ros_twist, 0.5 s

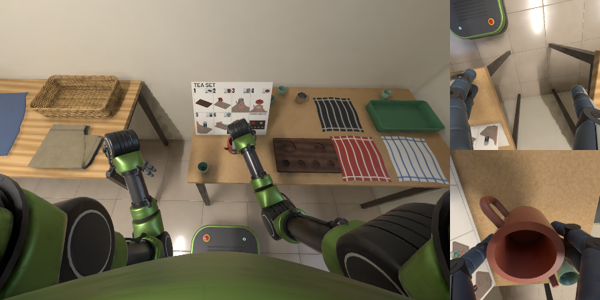R 566 -42 866, 0 0 -100, -100 -1 0, 71, tips 0 -45 145, 12 42 146, -12 45 147. L 376 374 984, 0 0 -100, 26 97 0, 126, tips 0 75 145, 12 -74 147, -12 -74 147. Base. Camera 99 3 1645, 48 1 -88, 2 -100 0

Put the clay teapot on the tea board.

right_twist: {linear: {x: 0.027, y: -0.186, z: 0.004}, angular: {x: 0.01, y: 0.00, z: -0.34}}
right_gripper: {position: 0.056}
right_thumb: {thumb_x: 0.000, thumb_y: 0.000, thumb_z: 0.000}
right_index: {index_x: 0.000, index_y: 0.000, index_z: 0.000}
right_middle: {middle_x: 0.000, middle_y: 0.000, middle_z: 0.000}
left_twist: {linear: {x: 0.000, y: -0.001, z: 0.000}, angular: {x: 0.00, y: 0.00, z: 0.00}}
left_gripper: {position: 0.126}
left_thumb: {thumb_x: 0.000, thumb_y: 0.000, thumb_z: 0.000}
left_index: {index_x: 0.000, index_y: 0.000, index_z: 0.000}
left_middle: {middle_x: 0.000, middle_y: 0.000, middle_z: 0.000}
cmd_vel: {linear: {x: 0.000, y: 0.000}, angular: {z: 0.000}}
